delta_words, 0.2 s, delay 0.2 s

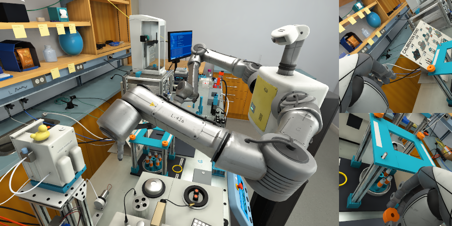R 29 560 909, 0 100 -1, -75 0 -67, 18, tips 16 33 134, 26 68 136, 6 66 135, -11 46 60. L -167 380 506, -12 96 24, 44 26 -86, 104, tips 9 10 133, 25 -112 135, 6 -113 135, -11 -113 131. Base. Camera 731, 1 46 89, 100 -3 0

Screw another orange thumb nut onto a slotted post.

R left 79 up 61 near 9 cw 8 close 15t502521493i498486496m500491496r500500500 L right 0 tipaway 0t500500500i500500500m500500500 B500500500
